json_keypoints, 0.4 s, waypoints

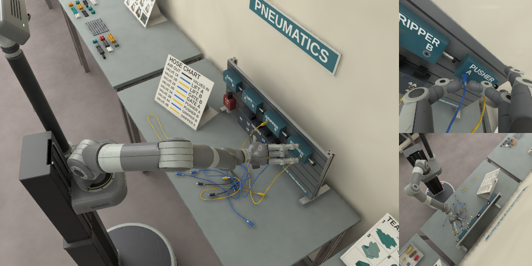R 844 -1 287, 97 12 -22, 23 -79 57, 12, tips 0 -20 158, 30 94 177, 0 15 161, -30 95 176. Base. Camera 298 -835 1515, 14 63 -76, 97 -24 -2
{"arm": {"points": [727.7, -16.3, 312.7, 840.3, 11.1, 277.8, 847.5, -13.9, 296.0], "thumb": [0.0, -20.3, 158.3], "index": [30.3, 94.4, 176.6], "middle": [0.0, 14.8, 160.8], "ring": [-30.3, 94.7, 175.9]}, "base": [0.0, 0.0, 0.000]}

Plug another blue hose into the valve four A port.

{"arm": {"points": [645.5, -18.6, 335.8, 752.8, -2.6, 277.8, 761.5, -48.0, 307.0], "thumb": [0.0, -29.7, 158.2], "index": [30.3, 118.7, 161.8], "middle": [0.0, 27.8, 159.8], "ring": [-30.3, 119.6, 161.0]}}
